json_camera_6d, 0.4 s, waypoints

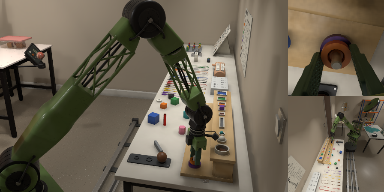R 227 289 1356, 0 92 38, 20 37 -91, 44. Base. Camera 826, 0 -92 -38
{"arm": {"position": [0.227, 0.289, 1.356], "rotation": [0.979, -0.079, 0.187, 0.203, 0.373, -0.905], "gripper": 0.044}, "base": [0.000, 0.000, 0.000]}

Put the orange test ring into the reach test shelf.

{"arm": {"position": [0.227, 0.293, 1.358], "rotation": [0.979, -0.081, 0.186, 0.203, 0.373, -0.905], "gripper": 0.055}, "base": [0.000, 0.000, 0.000]}
